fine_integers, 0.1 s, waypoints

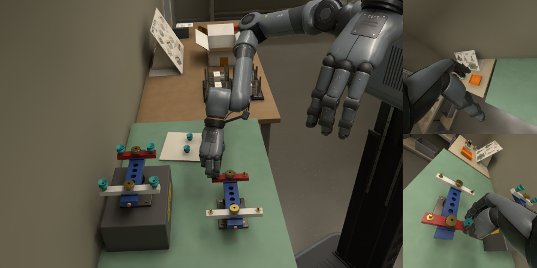R 519 -213 120, -1 1 -100, 75 66 0, 14, tips 17 30 123, 25 60 125, 6 61 124, -14 43 57. L 574 218 588, 0 0 -100, -95 -31 0, 96, tips 17 13 122, 29 -106 123, 6 -107 125, -18 -107 121. Base. Camera 982 519 875, -40 -71 -58, -85 52 -4
51875,-21271,11979,-12911,-28480,-134,1446,1657,2984,12331,2472,6045,12460,560,6115,12355,-1358,4309,5663,57432,21761,58793,-25395,18427,39,9600,1688,1264,12196,2906,-10597,12349,560,-10688,12460,-1799,-10703,12099,0,0,0

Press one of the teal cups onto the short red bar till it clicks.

51854,-21311,12414,-13029,-28438,-164,32,2007,5739,11334,2373,4612,11967,560,4917,11845,-1349,4318,5665,57326,21758,58852,-25292,18548,24,9600,1685,1263,12196,2906,-10597,12349,560,-10688,12460,-1799,-10704,12098,-7,-15,-9
